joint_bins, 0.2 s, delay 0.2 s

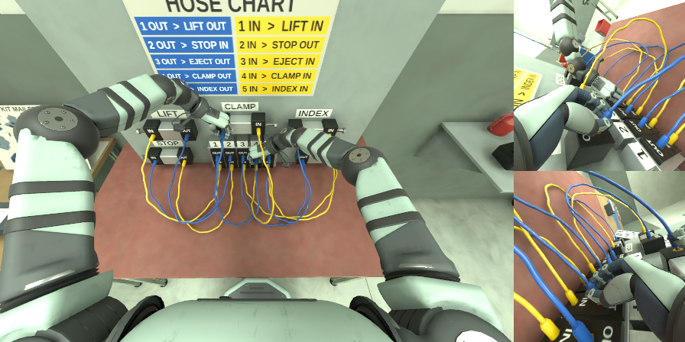R joints 87 8 55 48 11 -38 -117, 621 8 927, 23 13 -96, -8 99 12, 8, tips 13 26 105, 20 47 105, 6 47 105, -9 36 46. L joints 112 23 48 62 23 -52 -118, 619 123 1081, 19 -2 -98, 8 100 0, 8, tips 12 -28 105, 20 -49 105, 5 -48 105, -8 -36 47. Torso joints 823. Base. Head 0 54. Camera 129 1 1546, 58 0 -81, 0 -100 0

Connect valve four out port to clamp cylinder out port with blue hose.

129 129 127 130 126 130 125 0 128 131 126 128 127 128 127 126 128 128 128 128 129 128 127 128 126 129 126 0 129 126 126 128 130 127 128 129 127 128 128 128 128 128 128 128 128 128
